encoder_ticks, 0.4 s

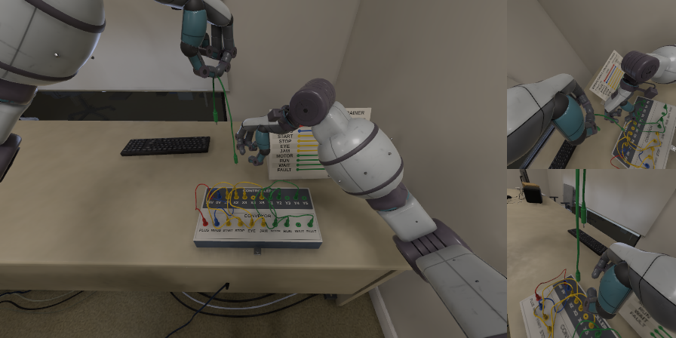R joints 73 28 -35 117 61 -86 32, 653 20 247, -20 31 -93, 83 56 0, 12, tips 24 35 134, 26 82 136, 9 54 93. L joints 108 39 -44 117 77 -99 33, 644 81 488, -1 0 -100, -82 58 0, 0, tips 24 -49 134, 28 -65 136, 9 -56 78. Torso joints 414. Base. Head 0 45. Camera 224 0 629, 71 0 -71, 0 -100 0
2882,2366,1644,3377,2738,1069,2413,12,24,35,134,26,82,136,9,54,93,3280,2490,1550,3380,2926,919,2426,0,24,-49,134,28,-65,136,9,-56,78,414,0,0,2048,2047,2561

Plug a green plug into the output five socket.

2882,2366,1644,3378,2737,1069,2413,13,24,35,133,26,82,136,9,54,92,3280,2490,1550,3380,2926,919,2426,0,25,-54,131,29,-61,133,9,-56,78,414,-7,2,2048,2048,2561
